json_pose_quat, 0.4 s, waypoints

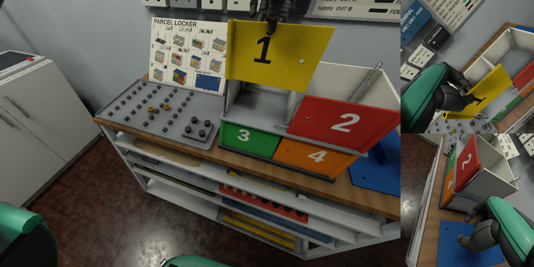R 448 -399 201, 0 0 -100, 50 87 0, 16, tips 15 25 125, 15 69 125, 6 43 74, -10 40 66, -21 39 59. L 495 -9 387, 3 -2 -100, -93 36 -3, 1, tips 15 -40 124, 21 -57 125, 5 -55 125, -13 -52 122, -28 -54 109. Base. Head 15 40. Camera 143 23 478, 64 20 -74, 26 -96 -4
{"right": {"position": [0.448, -0.399, 0.201], "rotation": [0.000, 0.259, 0.966, 0.000], "gripper": 0.016, "thumb": [0.015, 0.025, 0.125], "index": [0.015, 0.069, 0.125], "middle": [0.006, 0.043, 0.074], "ring": [-0.010, 0.040, 0.066], "little": [-0.021, 0.039, 0.059]}, "left": {"position": [0.495, -0.009, 0.387], "rotation": [0.005, -0.565, 0.825, -0.014], "gripper": 0.001, "thumb": [0.015, -0.040, 0.124], "index": [0.021, -0.057, 0.125], "middle": [0.005, -0.055, 0.125], "ring": [-0.013, -0.052, 0.122], "little": [-0.028, -0.054, 0.109]}, "base": [0.000, 0.000, 0.000], "head": [0.269, 0.698]}

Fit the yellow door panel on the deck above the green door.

{"right": {"index": [0.016, 0.069, 0.125], "middle": [0.006, 0.043, 0.075], "little": [-0.022, 0.039, 0.059]}, "left": {"position": [0.495, -0.008, 0.378], "gripper": 0.000, "thumb": [0.015, -0.055, 0.118], "index": [0.020, -0.048, 0.122], "middle": [0.004, -0.052, 0.123], "ring": [-0.012, -0.049, 0.121]}}
